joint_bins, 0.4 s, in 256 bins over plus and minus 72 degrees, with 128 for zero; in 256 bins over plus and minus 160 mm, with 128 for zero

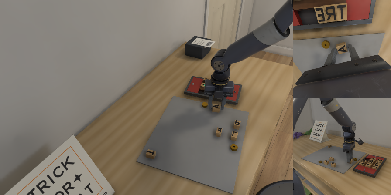R joints -13 51 84 0 45 -110, 531 111 831, 0 0 -100, -84 -54 0, 40. Torso joints 505. Camera 138 851 1553, 58 -52 -63, -71 -70 -7

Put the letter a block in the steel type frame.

128 128 128 128 128 128 46 128
